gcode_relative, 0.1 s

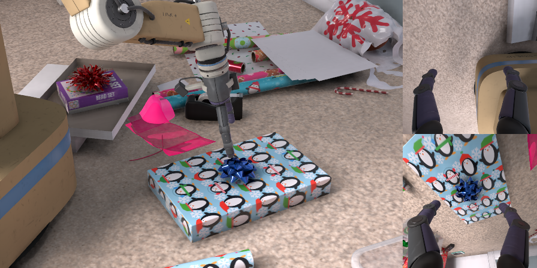R 323 -557 148, 7 -20 -98, 96 29 0, 115, tips 0 -66 146, 0 66 146. L 291 280 284, 0 0 -100, 0 -100 0, 126, tips 0 75 146, 0 -74 147. Camera -737 -899 828, 80 31 -52, 35 -94 -2

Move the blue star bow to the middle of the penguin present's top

T1 G91 G1 X-0.8 Y1.1 Z9.2 A0.0 B0.0 C0.0 S115.2
